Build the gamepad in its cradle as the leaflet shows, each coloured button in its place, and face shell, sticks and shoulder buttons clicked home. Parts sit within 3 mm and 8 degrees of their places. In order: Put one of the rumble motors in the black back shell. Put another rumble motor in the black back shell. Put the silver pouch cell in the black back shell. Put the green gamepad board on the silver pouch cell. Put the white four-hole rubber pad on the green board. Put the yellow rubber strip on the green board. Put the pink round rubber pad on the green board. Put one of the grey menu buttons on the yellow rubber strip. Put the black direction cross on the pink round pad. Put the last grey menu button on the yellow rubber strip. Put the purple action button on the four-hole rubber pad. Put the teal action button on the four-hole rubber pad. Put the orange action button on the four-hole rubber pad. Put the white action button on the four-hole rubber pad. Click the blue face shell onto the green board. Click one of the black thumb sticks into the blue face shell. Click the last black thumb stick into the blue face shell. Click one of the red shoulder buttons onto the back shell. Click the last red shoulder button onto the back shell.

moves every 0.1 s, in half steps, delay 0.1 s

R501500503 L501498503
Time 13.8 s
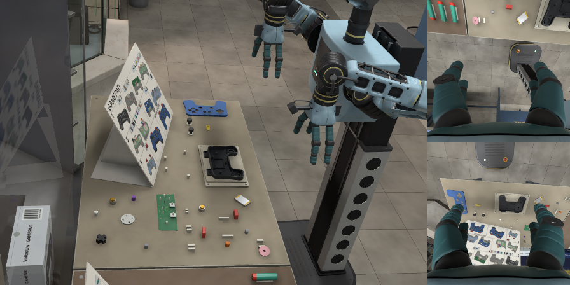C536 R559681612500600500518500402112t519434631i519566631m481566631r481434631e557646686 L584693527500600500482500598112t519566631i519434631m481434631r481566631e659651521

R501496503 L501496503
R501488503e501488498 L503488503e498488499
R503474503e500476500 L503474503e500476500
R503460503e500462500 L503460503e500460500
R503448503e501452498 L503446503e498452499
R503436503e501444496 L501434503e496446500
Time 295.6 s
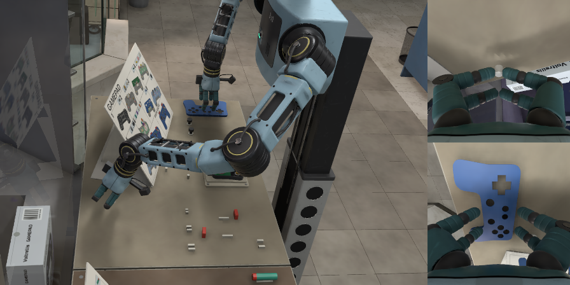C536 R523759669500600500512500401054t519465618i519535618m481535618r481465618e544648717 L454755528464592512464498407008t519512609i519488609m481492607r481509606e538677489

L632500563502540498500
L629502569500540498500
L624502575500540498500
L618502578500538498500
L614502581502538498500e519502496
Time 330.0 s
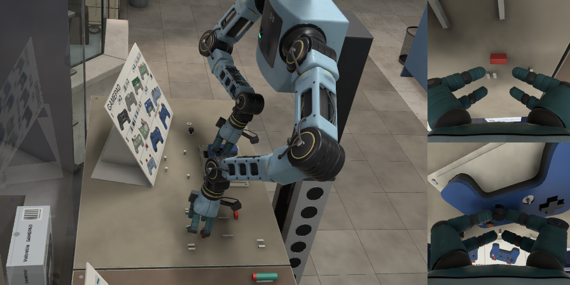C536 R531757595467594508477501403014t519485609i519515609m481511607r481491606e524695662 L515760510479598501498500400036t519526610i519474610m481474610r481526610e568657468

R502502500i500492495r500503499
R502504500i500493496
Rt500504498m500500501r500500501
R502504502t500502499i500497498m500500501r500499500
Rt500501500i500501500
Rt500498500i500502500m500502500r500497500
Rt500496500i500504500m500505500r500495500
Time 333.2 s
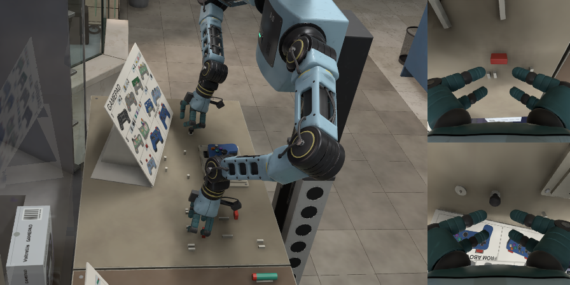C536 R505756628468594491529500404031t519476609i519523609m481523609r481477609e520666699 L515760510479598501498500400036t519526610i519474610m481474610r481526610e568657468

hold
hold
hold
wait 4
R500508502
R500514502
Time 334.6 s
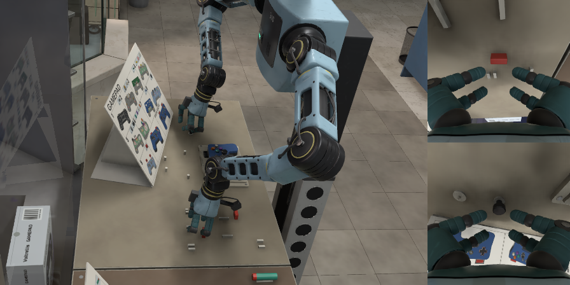C536 R504761629467594491529501404031t519476609i519523609m481523609r481477609e520668698 L515760510479598501498500400036t519526610i519474610m481474610r481526610e568657468

R502510500
hold
hold
hold
Rt500506500i500495500m500495500r500506500
Rt500510500r500510500
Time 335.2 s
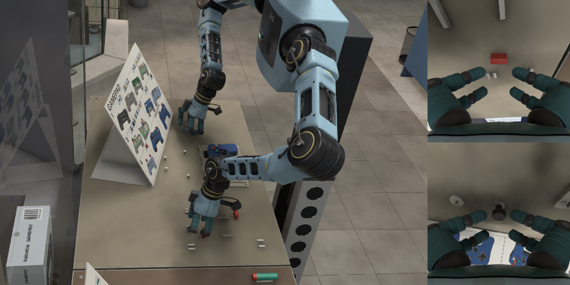C536 R504763629467594490529501404031t519477609i519523609m481523609r481477609e520669697 L515760510479598501498500400036t519526610i519474610m481474610r481526610e568657468

Rt500505500i500495500m500495500r500505500
Rt500505500i500495500m500495500r500505500
Ri500495500m500495500r500503500
Rt500501499i500499499m500499499r500502499
Rt500502498i500496498m500497498r500503498
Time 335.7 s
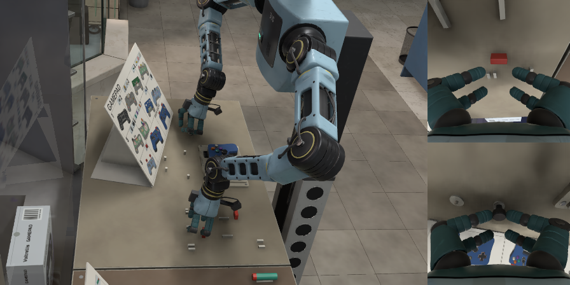C536 R504763629467594490529501404016t519485609i519517609m481516609r481485609e520669697 L515760510479598501498500400036t519526610i519474610m481474610r481526610e568657468

Rt500504496i500494495m500495496r500506496
Rt500505497i500493495m500494496r500506496
Rt500505498i500492496m500495497r500506497
Rt500505498
Rt500505498r500502500
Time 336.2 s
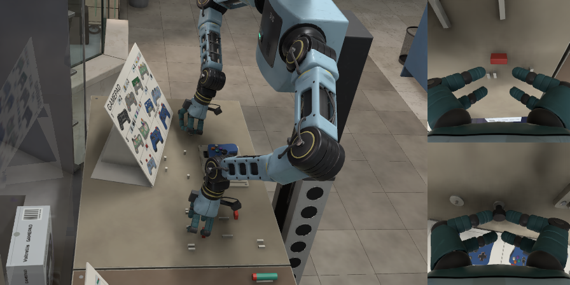C536 R504763629467594490529501404014t519486608i519516608m481511605r481491605e520669697 L515760510479598501498500400036t519526610i519474610m481474610r481526610e568657468

Rm500499500
Ri500493496m500500501r500499501
Rt500504498i500494496m500501501r500498501
R502498502t500503499i500495497m500502502r500497502
Ri500496498m500503502
R502492502
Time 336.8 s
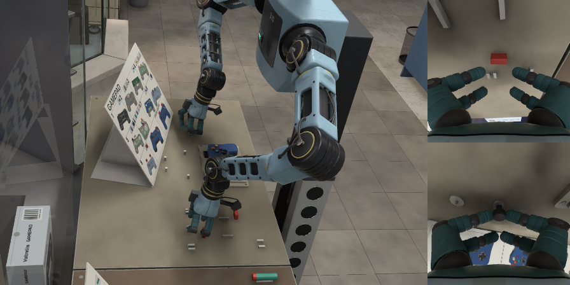C536 R504763629467594490529501404014t519486609i519516609m481510606r481491606e520669697 L515760510479598501498500400036t519526610i519474610m481474610r481526610e568657468

R502486500r500498501
R502474498t500502498
R505458494500498500500
R512448481500496500500
R525442461500492500500t500504498i500494496m500499499r500502499
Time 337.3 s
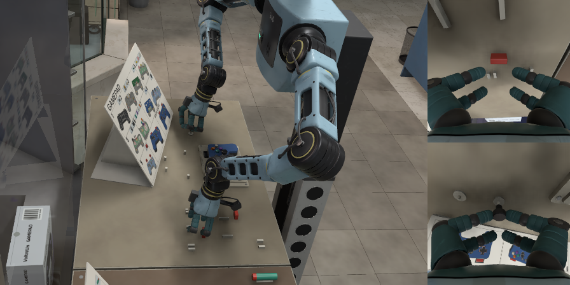C536 R504760628467594490529501404014t519486609i519516609m481512607r481489607e520667698 L515760510479598501498500400036t519526610i519474610m481474610r481526610e568657468

R540450434500486500500t500505498i500493495m500497498r500503498
R555464410500482500500i500492495e463534439
R567478393500478500500
R574490382500476500500t500504498i500494496m500500501
R579496376500474500500t500503498i500495497m500502501r500499501
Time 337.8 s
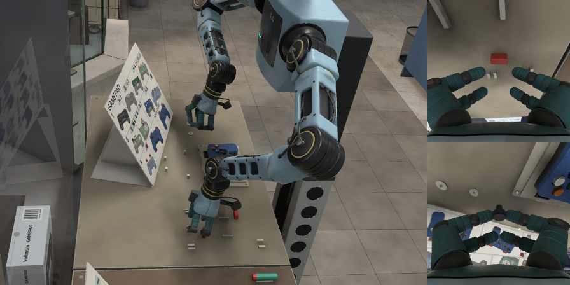C536 R514750612468594487540501408014t519486609i519516609m481510605r481492605e514673687 L515760510479598501498500400036t519526610i519474610m481474610r481526610e568657468

R581498372500474500500r500498501
R576498378500474500500t500502499i500496498m500503501r500497502e490558376
R571498385498476500500e497546381
R559496406498480500500m500501501r500499501
R546496431498486500500t500503498i500495497m500499500r500501500
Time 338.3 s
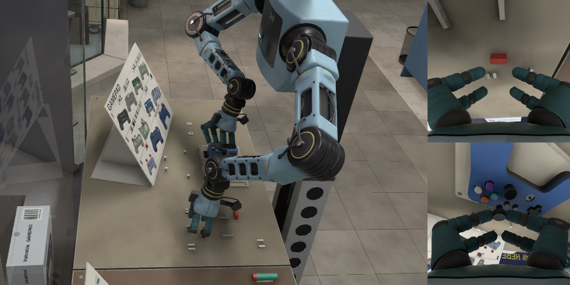C536 R529750587471594482556501417014t519486609i519516609m481512607r481489607e512685662 L515760510479598501498500400036t519526610i519474610m481474610r481526610e568657468

R529498457498490500500t500504498i500494497m500498499r500502499
R517502478
R507508493
R502518500t500503498i500495497m500501500r500499500
R502520502
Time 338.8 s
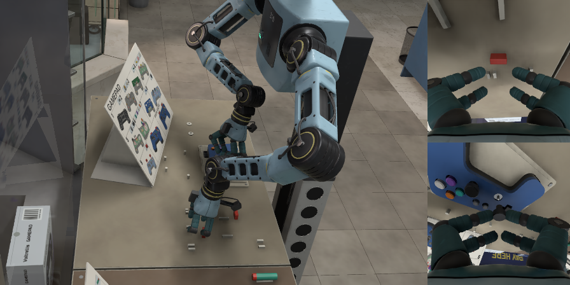C536 R534751579472594480560501420014t519486609i519516609m481511606r481491606e513687657 L515760510479598501498500400036t519526610i519474610m481474610r481526610e568657468

R502518502i500496498m500502501
R502512502m500501501r500499501
Ri500495497
Rm500499500r500501500
hold
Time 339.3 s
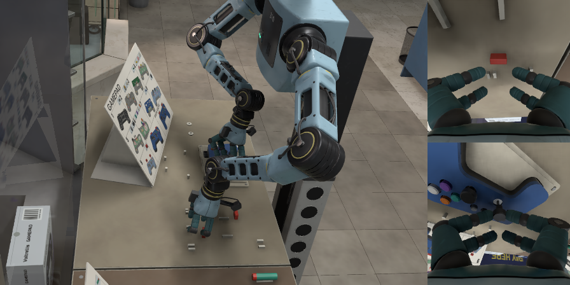C536 R534754579472594480560501420014t519486609i519516609m481512607r481490607e513688657 L515760510479598501498500400036t519526610i519474610m481474610r481526610e568657468

hold
hold
Rr500499500
Ri500496497m500501500
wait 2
R502500504
R503500506i500494497m500499499r500501499
R503502508m500498499
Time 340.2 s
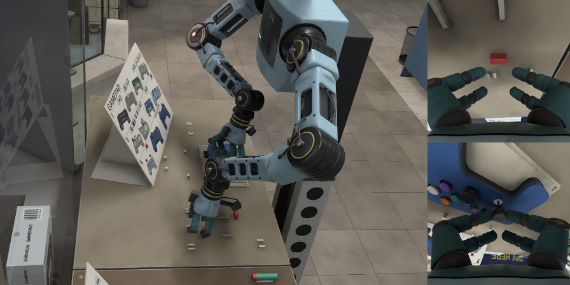C536 R534754579472594480560501420014t519486609i519516609m481512607r481490607e513688657 L515760510479598501498500400036t519526610i519474610m481474610r481526610e568657468

R501504506
R500504504
R498506502
hold
R500506500
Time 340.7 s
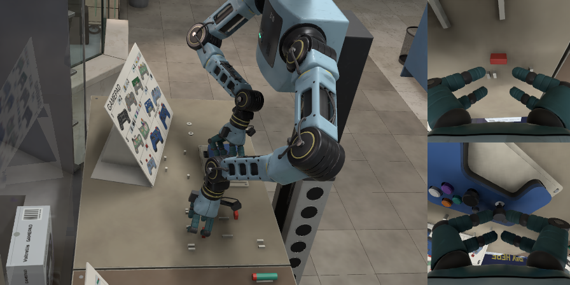C536 R533755580472594480560501420014t519486609i519516609m481511606r481490606e514688657 L515760510479598501498500400036t519526610i519474610m481474610r481526610e568657468

R502506500
R502506502i500495497m500501500
hold
hold
hold
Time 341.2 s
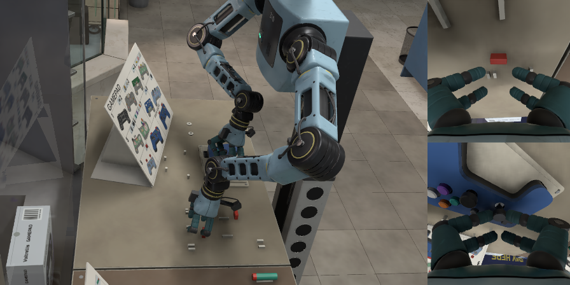C536 R533756580472594480560500420014t519486609i519516608m481511606r481490606e514688657 L515760510479598501498500400036t519526610i519474610m481474610r481526610e568657468

Rt500504498i500494497m500499500r500501500
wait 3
R500506502
R500508500t500503498i500495497m500501500r500499500
R502510500i500495498
R502512502t500503499
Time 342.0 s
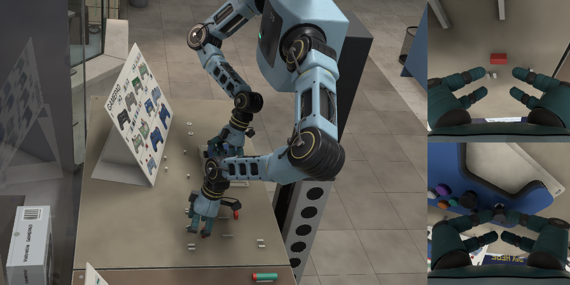C536 R533756579472594480560500420014t519486608i519516608m481511606r481491606e514688657 L515760510479598501498500400036t519526610i519474610m481474610r481526610e568657468

R502514502t500504499i500494498m500499500r500501500
R500514502t500504498i500493497m500498499r500502499
R500514502t500505498m500497499
R500514502m500498499
Rt500504499m500500499
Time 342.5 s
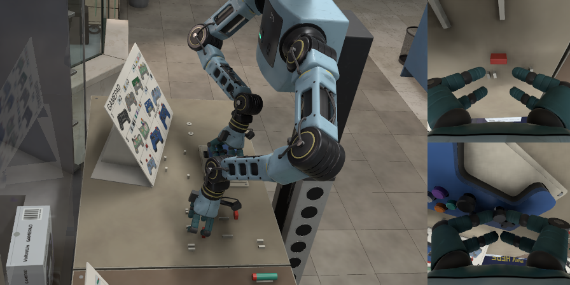C536 R533758579473594480560500420013t519487608i519516607m481509605r481492605e514689657 L515760510479598501498500400036t519526610i519474610m481474610r481526610e568657468

Ri500494498m500501500
R500506502t500503500i500495499m500502501r500499501
R500502502
R500496502t500503499i500494498
R502490502m500499500
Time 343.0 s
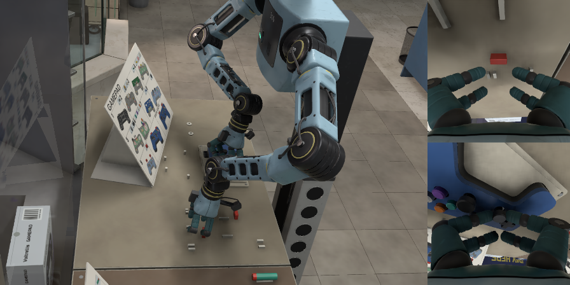C536 R533758580473594480560500420014t519486608i519516608m481511606r481491606e514689657 L515760510479598501498500400036t519526610i519474610m481474610r481526610e568657468

hold
Rm500499500
hold
Ri500495497m500502500r500499500
Ri500496498m500502501
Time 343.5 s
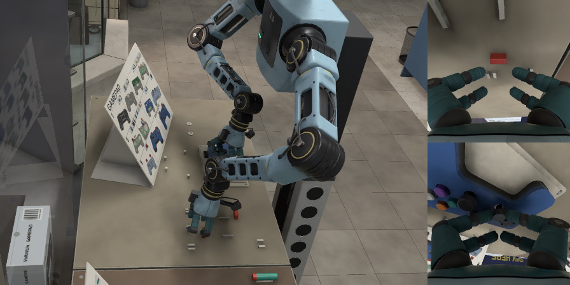C536 R533757579472594480560501420014t519486609i519516609m481510606r481491606e514688657 L515760510479598501498500400036t519526610i519474610m481474610r481526610e568657468

Rt500503499m500502501r500498501
R502498502
Rt500503498i500495497r500499500
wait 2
R502500502 L502506502
R502502502 L504512502
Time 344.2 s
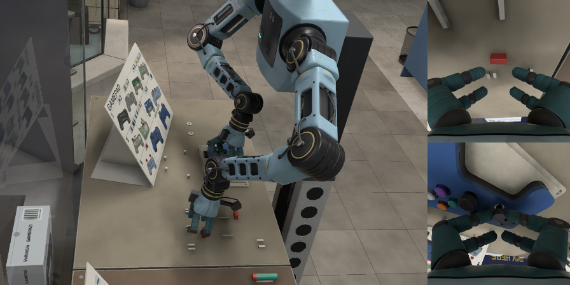C536 R533757580472594480560501420014t519486609i519516609m481512607r481490606e514688657 L515760510479598501498500400036t519526610i519474610m481474610r481526610e568657468

Rt500504498m500499500r500501500 L506520503
R502502502i500494497 L506522503
R502502502 L504520502
R502504502 L502518502
L502512502
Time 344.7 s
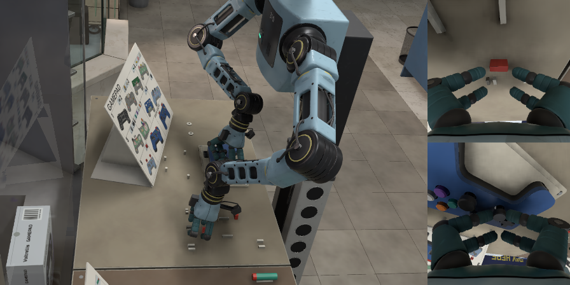C536 R533757580472594480560501420014t519486609i519516609m481511606r481490606e514689657 L515764510479598501498500400036t519526610i519474610m481474610r481526610e567660469

Rt500503498i500496497m500501500r500499500 L502508502
Ri500496498r500499501
Rt500502499m500502501
Rm500501500
Rt500501499i500498499 Lt500496499i500504499m500509499r500496499
Rt500501500i500501500m500499500r500500499
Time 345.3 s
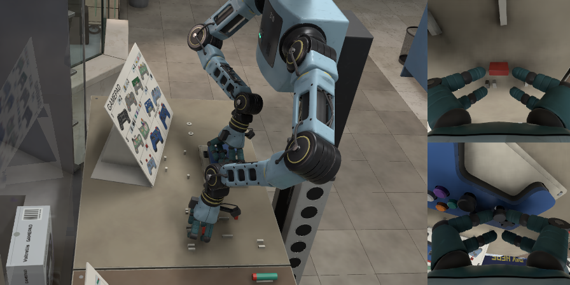C536 R533757580472594480560501420014t519486609i519516608m481512607r481490607e514689657 L515765510479598501498500400036t519526610i519474610m481474610r481526610e567661469

Rt500498500i500502500m500501500r500498499
Rt500496500i500504500m500504500r500496500 Lt500495499i500506499r500494499
Rt500493500i500506500m500507501r500492501 Lt500495500r500495500
Ri500506500m500507501r500492502 Lt500499499i500502499m500502499r500498499
Rt500497500i500502500m500505502 Lt500497498i500505497m500507496r500495497
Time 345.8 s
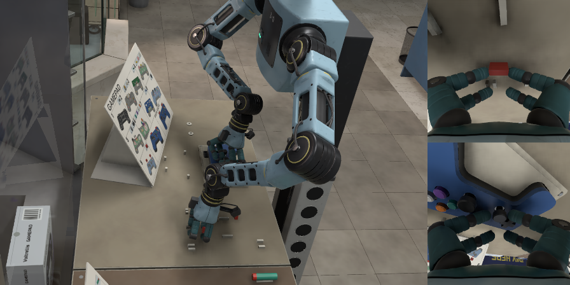C536 R533758580472594480560501420026t519480609i519522609m481517607r481483607e514689657 L515765510479598501498500400023t519519609i519480609m481483609r481519609e567661469

Rm500503501r500496501 Lt500494495i500510493m500511493r500492494
Rm500502501 Lt500492495i500512492m500512492r500490493
Ri500499500r500498501 Li500511493m500508495r500493495
Lt500493497i500511495m500504499r500496499
Ri500499501 Li500510496m500500502r500500502
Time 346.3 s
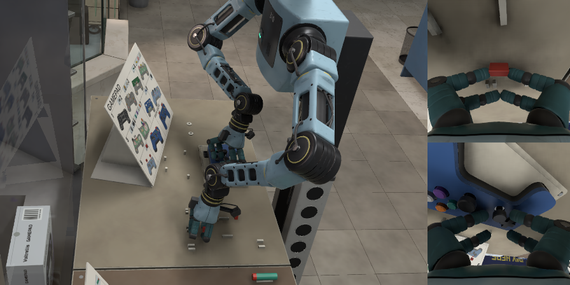C536 R533758580472594480560501420027t519479609i519522609m481520609r481479609e514689657 L515765510479598501498500400020t519518607i519482608m481495602r481509603e567661469

Lt500495498i500508496m500498503r500502502
Lt500496499i500506497m500497503r500503503
Lt500497500i500505498m500496503r500504503
Lt500498500i500504498m500495503r500504503
Ri500499500 Lt500499499i500502498m500495502r500504502
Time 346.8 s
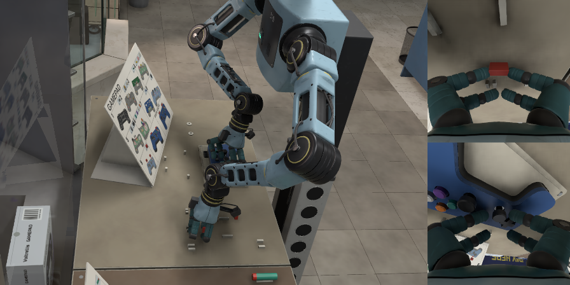C536 R533758580472594480560500420026t519479609i519521609m481520609r481479609e514689657 L515765510479598501498500400021t519519609i519481609m481492606r481513606e567661469

R500494502 Lt500499499i500502499m500496502r500504502
R500488502 L502496502i500502499
R500476502 L502490502t500498499i500504498m500500501r500501500
R502466502 L502482504t500496498i500506497m500503498r500497498
R499464506 L503470512500498500500t500495497i500507496m500504497r500496497
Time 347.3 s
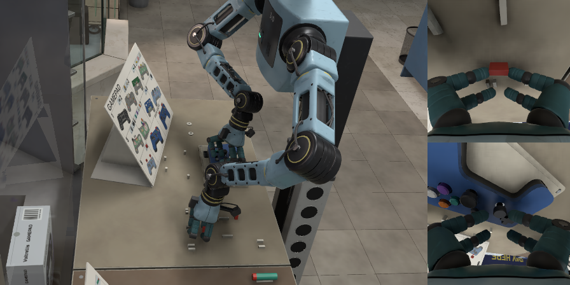C536 R533755580472594480560500420026t519479609i519521609m481520609r481479609e514688657 L515765510479598501498500400022t519519609i519481609m481488608r481516608e567661469

R498468514502500500500i500501500 L503458528
R490480533502500498500e485482526 L506452557500496500500t500496498m500502499r500498499
R484490556502500496500e482474548 L506454585500496500500i500506498m500500501r500500501
R472498583503502494500 L509464614500494500500t500497499m500499501r500501501
R464500605505502494500t500495501i500505501m500505501r500495501 L511476632500494500500i500505498m500498501
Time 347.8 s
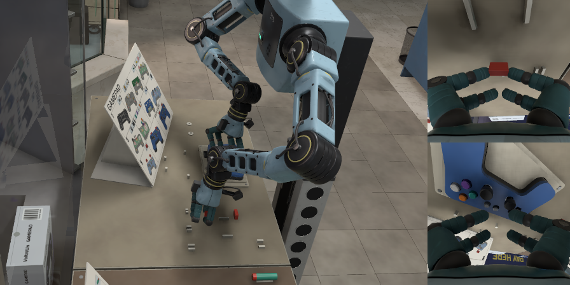C536 R530750587474595481560500420026t519479609i519521609m481521609r481479609e511684665 L516756522479598500500500400021t519518609i519481609m481491606r481513606e566662470

R458502620507500493500t500491505i500509505m500510505r500491505 L512486644500492500500t500498499i500504497m500498501r500502501
R457502626507500493500m500509505 L513492648500492500500t500498499i500503498
R457502628507500493500t500495504m500506504 L513496648500492500500m500498501r500502501e450600583
R459500630505500493500 L514498646500492500500i500504498m500499501e451596595
R459498630507500493500 L514500642500492500500r500500501e454588603
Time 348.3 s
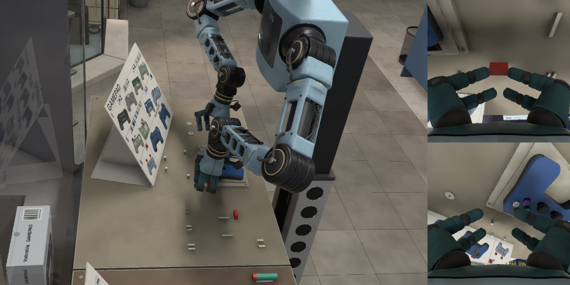C536 R521751613479597485561501420044t519470614i519530614m481530614r481471614e513670690 L518755552479598499506500400022t519519609i519481609m481489607r481515607e557682484

R459498630507502493500 L513498634500492500500t500497499i500505497m500501500r500499500e462576606
R457498628507502493500 L511498614i500506497m500502499
R458498624505502493500 L508496585r500499499
R461500610505500493500 L506498553500498500500i500505498
R469502591505500494500 L505502527i500504498m500499500r500501500
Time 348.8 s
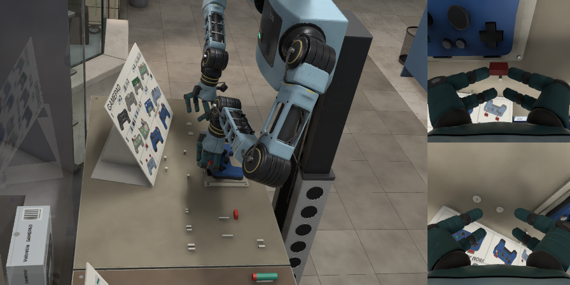C536 R513751639484598488560500420044t519470614i519530614m481530614r481470614e526653708 L520754574480598498510500400021t519519609i519481609m481490607r481514607e551694501

R479508562 L503508508t500498499i500503498m500498501
R488512539 L502512500r500502501
R494514519 L502512498
R499510508502500500500 L502508498i500504498
R502506500 L502506498t500497499i500505498m500501500r500499500
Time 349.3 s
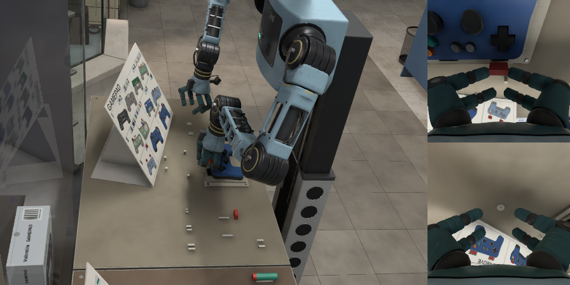C536 R509753648486598489560500420044t519470614i519530614m481530614r481470614e530650712 L520756575480598497510500401022t519519609i519481609m481489608r481516608e551695503

R502502498 L502502498
Lm500501499
hold
Lt500498499i500504498m500499500
Li500503498r500501500
Lt500499499m500498501
Li500503499r500502501
Lt500498499
Lt500497498i500505497m500502499r500499499
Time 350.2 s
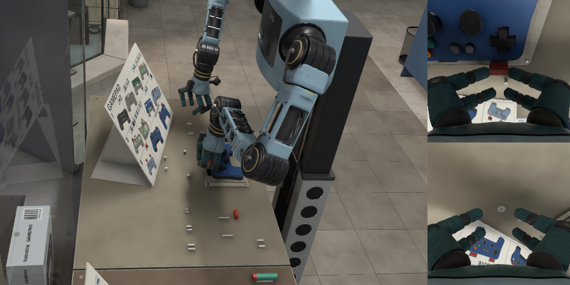C536 R509754648486598490560501420044t519470614i519530614m481530614r481470614e530651711 L520757575480598498510500401022t519519609i519481609m481488608r481516608e551695503

Lt500496498i500506497m500503499r500497499
Lr500497498
Lr500498499
hold
R502498496 L502500496t500498499i500504498m500499501r500501501
Lm500498501r500502501
Li500503498
